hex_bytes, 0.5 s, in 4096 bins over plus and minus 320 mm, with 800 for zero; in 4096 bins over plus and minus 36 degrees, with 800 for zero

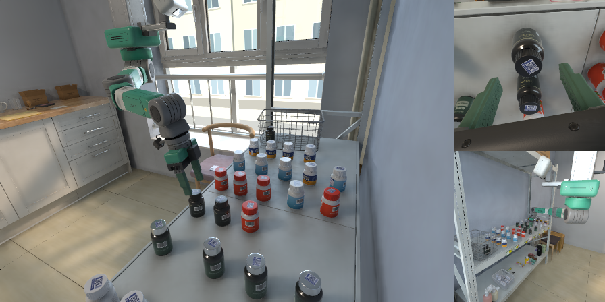R -117 350 569, 20 98 -6, 29 0 96, 70. Base. Camera 457, -2 40 91, 100 6 0

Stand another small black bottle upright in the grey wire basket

81D7FC8A08008008005D3800800800
